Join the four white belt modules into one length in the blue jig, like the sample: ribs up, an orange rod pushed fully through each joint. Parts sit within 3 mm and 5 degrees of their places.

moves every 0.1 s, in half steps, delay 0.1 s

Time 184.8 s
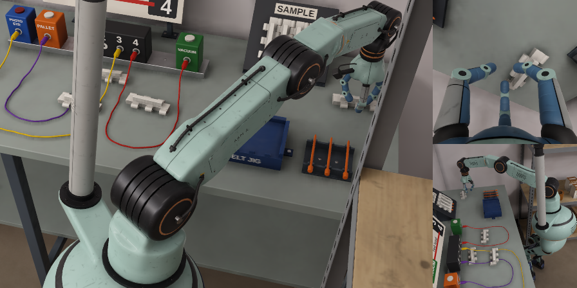C545 R600750546501600500515500599036t500474646i522513646m477513647e540679484

R471484546504494497500
R475496543502496496500
R482500529502498496500
R491500516
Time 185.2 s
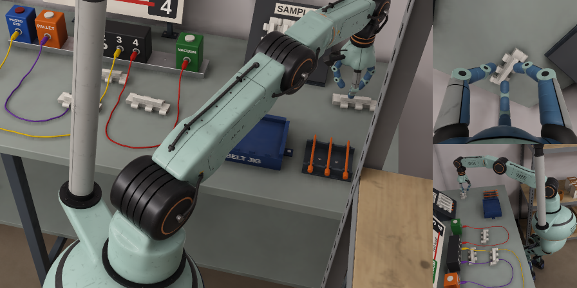C545 R595748555504600501512498599036t500474646i522513646m477513647e536680488

hold
R500500500
hold
hold
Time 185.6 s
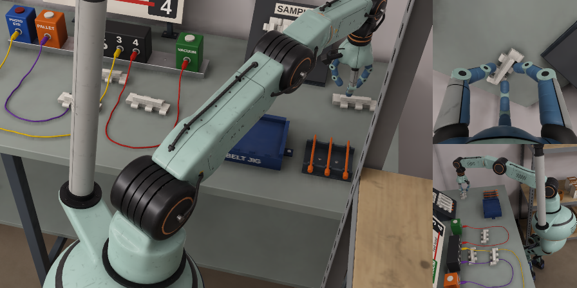C545 R595748555504600502512498599036t500474646i522513646m477513647e536680488

hold
B507501500
B515503500
B518503500
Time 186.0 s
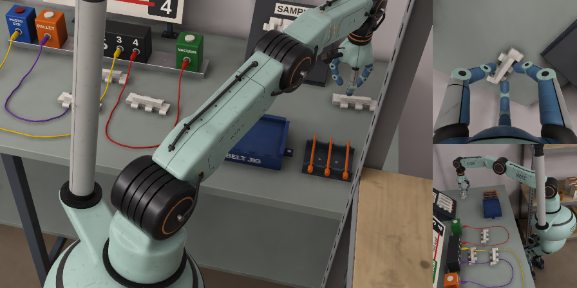C545 R597747557504600502512497599036t500474646i522513646m477513647e538680490

hold
hold
hold
hold
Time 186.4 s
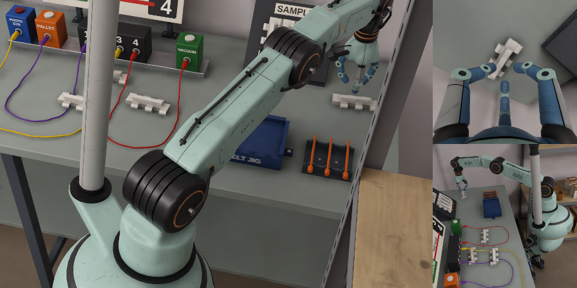C545 R599747558504600502512497599036t500474646i522513646m477513647e541680492

hold
hold
hold
hold
